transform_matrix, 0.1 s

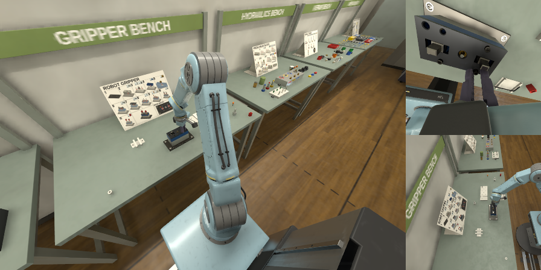R 524 -127 97, 0 0 -100, 53 -85 0, 12. Base. Camera 2 134 665, 54 -42 -73, -62 -78 0
matrix: 0.848 0.530 -0.004 0.524 0.530 -0.848 0.003 -0.127 -0.002 -0.005 -1.000 0.097; gripper: 0.012
base: 0.000 0.000 0.000

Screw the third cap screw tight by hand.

matrix: 0.998 0.069 -0.003 0.526 0.069 -0.998 0.005 -0.126 -0.002 -0.005 -1.000 0.097; gripper: 0.000
